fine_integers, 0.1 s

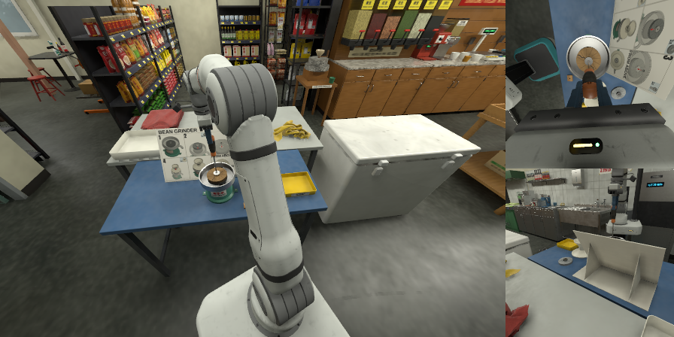R 621 -26 1152, 2 -3 -100, 97 -26 3, 24. Camera -3 110 1558, 64 -35 -68, -48 -88 0
62070,-2564,115223,24653,18900,0,2416

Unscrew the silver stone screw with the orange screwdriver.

62088,-2562,114998,24648,18905,1,1379
